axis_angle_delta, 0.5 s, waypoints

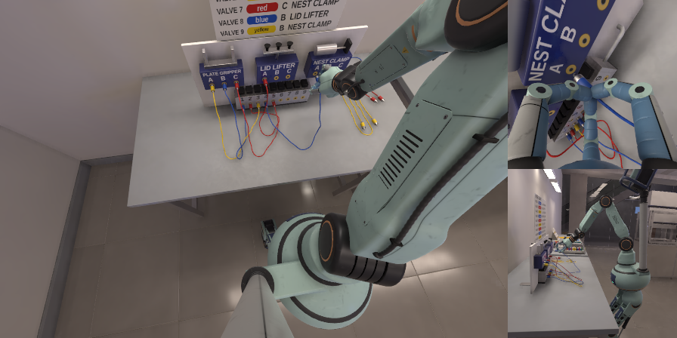R 546 -146 163, 74 -2 -68, -68 2 -74, 1, tips 0 -9 130, 8 2 133, -9 2 133. Base. Head -9 68. Camera 28 201 661, 37 -6 -93, -16 -99 0

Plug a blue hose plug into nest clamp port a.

position: 1.4 0.0 0.1; rotation: -0.30 -0.68 -0.67 0.1; gripper: 0.0; thumb: 0.0 0.5 -0.3; index: -1.6 -0.6 -1.2; middle: 1.5 -0.6 -1.2
base: 0.0 0.0 0.0
